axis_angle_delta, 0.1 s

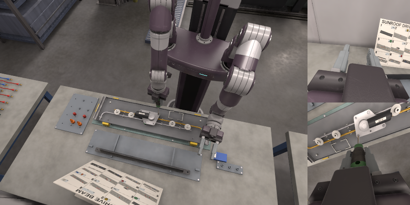R 342 -94 216, 0 0 -100, 3 -100 0, 31. L 506 214 219, 100 6 -7, 6 -100 0, 45. Base. Camera 768 104 1015, -44 -24 -87, -43 90 -2

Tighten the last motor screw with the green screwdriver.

right position: 0.0 0.1 0.0; rotation: 0.00 0.00 1.00 25.3; gripper: 0.0
left position: 0.0 0.0 0.0
base: 0.0 0.0 0.0
